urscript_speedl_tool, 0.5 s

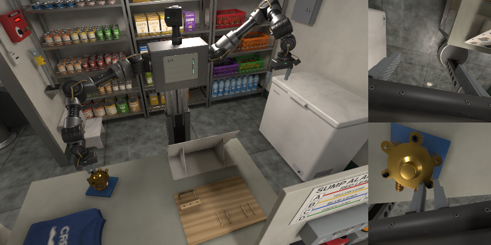R -564 902 693, 0 100 0, -93 0 -37, 16. L 526 541 1043, 0 100 0, -97 0 -25, 110. Base. Camera 1023, -2 63 78, 100 4 0

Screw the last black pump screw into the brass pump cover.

speedl(in_tool([0.000, 0.000, -0.001, 0.01, 0.01, -2.09]), a=5) # right
rq_move(236) # right
speedl(in_tool([0.000, 0.000, 0.000, 0.00, 0.00, 0.00]), a=5) # left
rq_move(0) # left
set_base([0.000, 0.000, 0.000])
